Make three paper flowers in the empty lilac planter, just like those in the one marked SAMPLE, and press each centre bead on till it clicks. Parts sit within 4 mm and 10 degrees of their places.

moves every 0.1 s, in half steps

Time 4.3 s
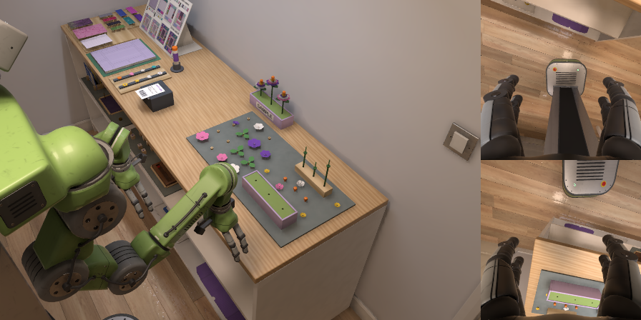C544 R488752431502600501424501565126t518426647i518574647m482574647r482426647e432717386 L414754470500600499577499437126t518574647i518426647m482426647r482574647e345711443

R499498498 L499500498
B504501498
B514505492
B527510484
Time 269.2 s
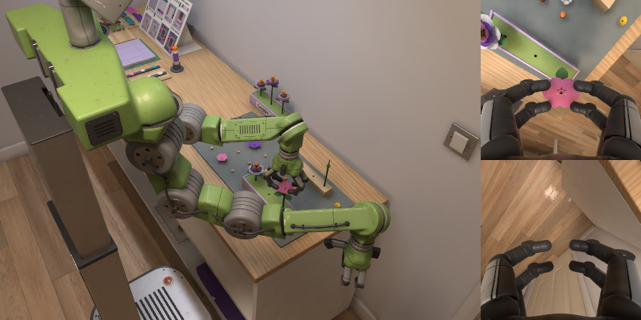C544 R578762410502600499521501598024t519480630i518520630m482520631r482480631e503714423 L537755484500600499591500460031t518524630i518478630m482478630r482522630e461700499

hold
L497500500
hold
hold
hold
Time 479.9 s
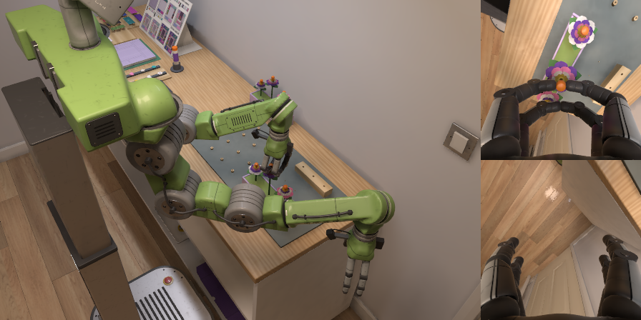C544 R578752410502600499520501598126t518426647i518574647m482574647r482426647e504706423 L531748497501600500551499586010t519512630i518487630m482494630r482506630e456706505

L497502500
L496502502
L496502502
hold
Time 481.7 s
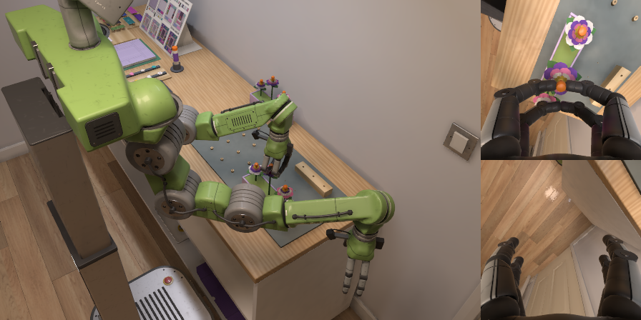C544 R578752410502600499520501598126t518426647i518574647m482574647r482426647e504706423 L531750498501600500551499586009t519512630i518487630m482494630r482506630e456707506

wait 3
L497502500i501508497m500509495r500491495
L497500500t500495498m500508496r500492496
L496498502i501507498
L496496502m500507496
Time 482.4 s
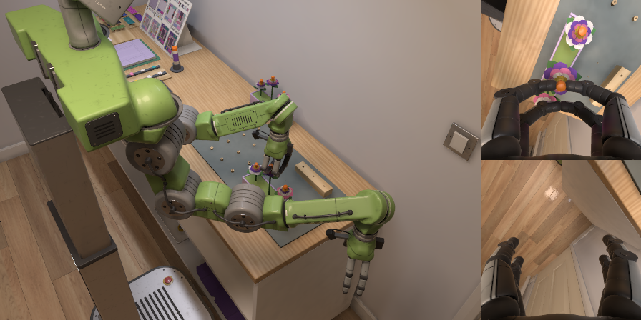C544 R578752410502600499520501598126t518426647i518574647m482574647r482426647e504706423 L531750498501600500551499586009t519512630i518487630m482494630r482506631e456707506

L496494499r500493496
L496494499
Lt500496497
hold
hold
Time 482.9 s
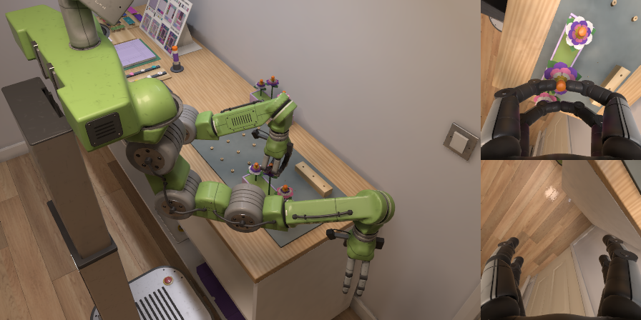C544 R578752410502600499520501598126t518426647i518574647m482574647r482426647e504706423 L531749498501600500551499586010t519512630i518487631m482494630r482506631e456706506

L497500500t500496498i501506497m500506497r500494497
hold
L497500500m500505497r500495497
L497500500t500497499i500504499m500504498r500496498
Lt500499499i500501499m500501499r500498499
L494500501t500501500i500499500m500499500r500501500
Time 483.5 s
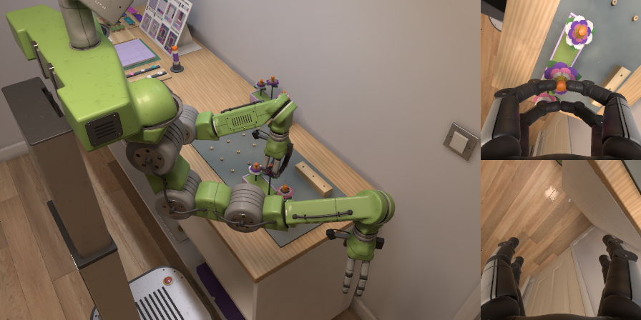C544 R578752410502600499520501598126t518426647i518574647m482574647r482426647e504706423 L531750498501600500551499586010t519513631i518487631m482494631r482506631e456707506

Lt500501500i500499500m500499500
Lt500502500i500498500m500499500r500502500
Lt500503500i500498500m500498500r500502500
Lt500504500i500496500m500497500r500503500
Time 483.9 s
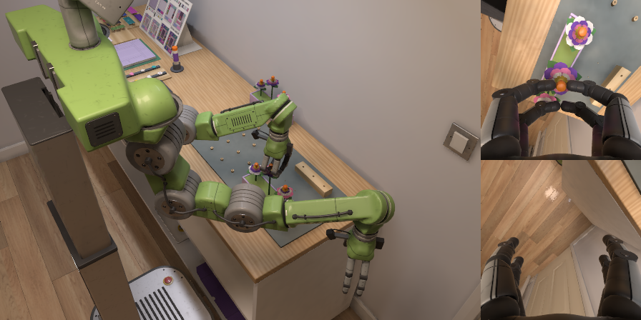C544 R578752410502600499520501598126t518426647i518574647m482574647r482426647e504706423 L531750498501600500551499586014t519515630i518485631m482492631r482508631e456707506

Lt500504500i500496500
Lt500502500m500497499r500503499
L497498500t500499500i500499500
Lt500499500i500499500m500495500r500505500
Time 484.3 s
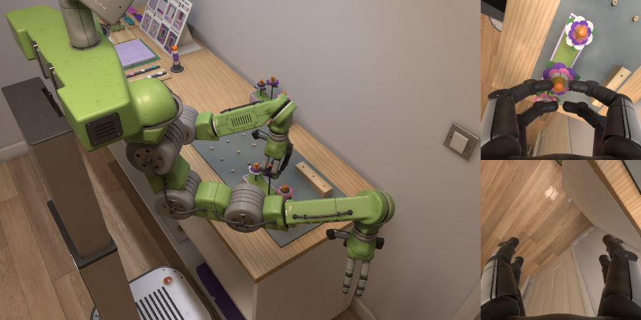C544 R578752410502600499520501598126t518426647i518574647m482574647r482426647e504706423 L531750498501600500551499586021t519518630i518481631m482489630r482511630e456707506

Lt500504500i500494500m500489500r500511500
Li500495500
Li500497500
Li500501500
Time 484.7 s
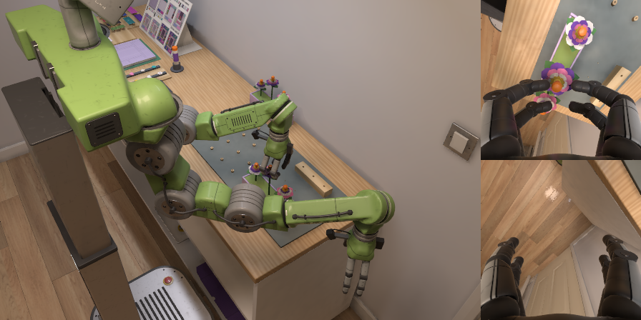C544 R578752410502600499520501598126t518426647i518574647m482574647r482426647e504706423 L531750498501600500551499586029t519522630i518477631m482479630r482521630e456707506

Li500501500
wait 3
L495498496
L492496494
L492492494
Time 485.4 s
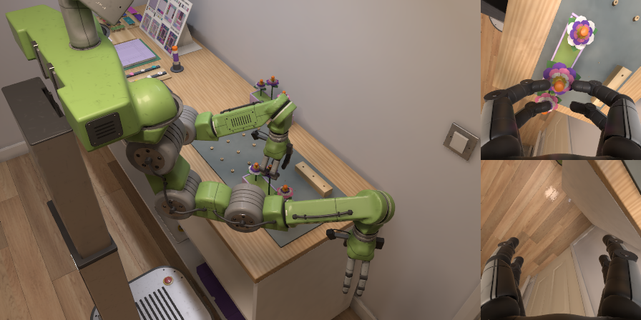C544 R578752410502600499520501598126t518426647i518574647m482574647r482426647e504706423 L530750497501600500551499586028t519522630i518478631m482478630r482522630e456707506

L492486497
L494480501
L495476504t500497500i500503500m500502500r500497500
L491476506t500498499i500503499m500503499r500497499
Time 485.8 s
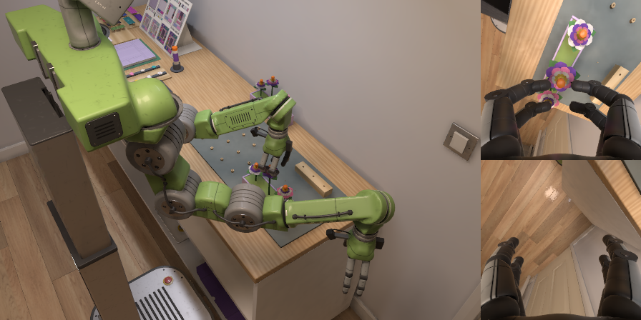C544 R578752410502600499520501598126t518426647i518574647m482574647r482426647e504706423 L530746498501600500551499586025t519520630i518479630m482479630r482521630e455705506

L485480507t500494498i500509497m500509497r500492497
L475488511t500497500i500504500m500504500r500496500
L468494516t500497501i500504501m500503501r500497501
L467498518i500503502m500503502r500497502
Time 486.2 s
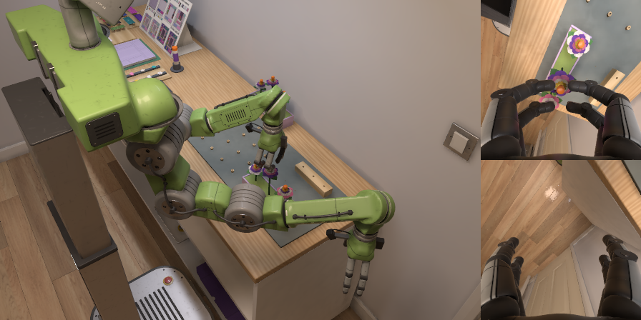C544 R578752410502600499520501598126t518426647i518574647m482574647r482426647e504706423 L525744500501600500551499586016t519516630i518485630m482484630r482516630e452705507

L472502514t500497501i500504501m500504501r500496501
L481506509t500496500i500505500m500505500r500495500
L492506504t500496500i500505500m500505500r500495500
Lt500496500i500505500m500505500r500495500
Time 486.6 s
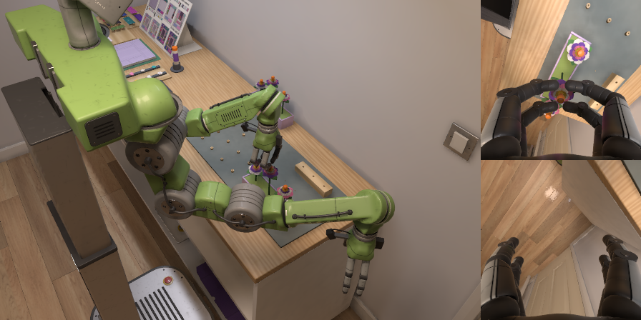C544 R578752410502600499520501598126t518426647i518574647m482574647r482426647e504706423 L522745502501600500551499586006t519512631i518490631m482490631r482510631e449707508

Lt500496500i500505500m500505500r500495500
Lt500496500i500505500m500505500r500495500
Lt500496500m500504500r500496500
Lt500496500
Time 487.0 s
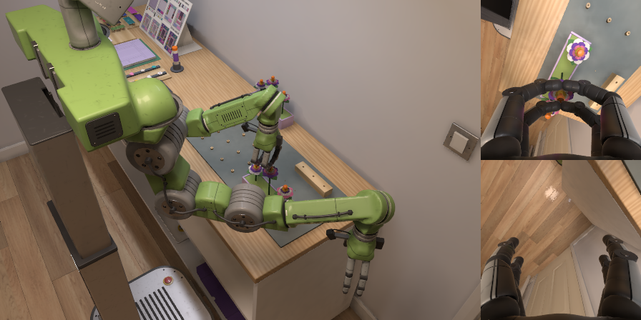C544 R578752410502600499520501598126t518426647i518574647m482574647r482426647e504706423 L522745501501600500551499586000t519508631i518494631m482493632r482507632e449706508

Lt500498498i500505497m500505497r500495497
Lt500493495i500513492m500513492r500487492
L497500500t500488490i500520485m500520485r500480485
Lt500485488i500523481m500524481r500476481
L496500502t500485489
